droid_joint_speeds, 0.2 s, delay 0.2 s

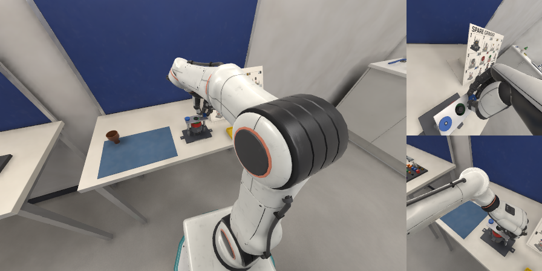R joints -10 2 102 -59 76 59, 606 -16 145, 1 0 -100, 55 -84 0, 11, tips 22 49 175, 35 79 177, 5 84 177, -14 61 79, -31 59 72. Torso joints 364. Camera 20 137 592, 68 -17 -72, -25 -97 0

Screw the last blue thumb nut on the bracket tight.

[-0.05, 0.32, -0.38, -0.25, 0.75, 0.32, 1.00, 0.000, 0.000, 0.000, 0.000, 0.000, 0.000, 0.000, 0.000, 0.000, 0.000, 0.000, 0.000, 0.000, 0.000, 0.000, 0.000]
